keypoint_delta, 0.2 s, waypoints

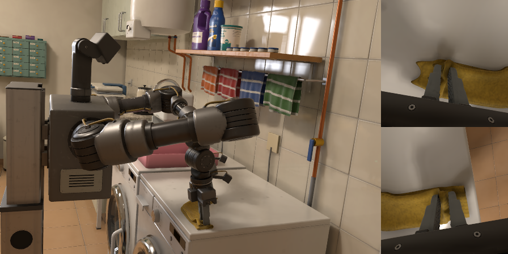R 89 508 1133, 17 98 6, 36 0 -93, 15. L 116 507 1338, 28 94 -19, -55 0 -83, 13. Base. Camera 1375, 2 18 98, 100 -8 0

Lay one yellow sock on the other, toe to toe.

R503501494496500507501500493 L504502505494500491506500509 B500500500
